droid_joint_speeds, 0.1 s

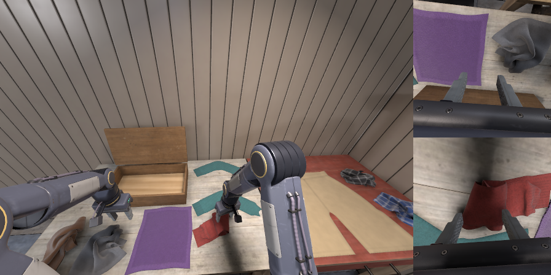R joints -26 46 -23 114 4 27 -11, 407 -124 69, -3 9 -100, -28 95 9, 67. L joints -39 14 -56 115 -10 51 -11, 367 310 221, 0 0 -100, 1 100 0, 50. Torso joints 563. Base. Camera 61 -6 796, 83 -6 -56, -8 -100 0

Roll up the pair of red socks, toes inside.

[0.50, 0.13, 0.29, -0.08, 0.16, -0.10, -0.24, 0.38, 0.00, 0.00, 0.00, 0.00, 0.00, 0.00, 0.00, 0.54, 0.000, 0.000, 0.000, 0.00]
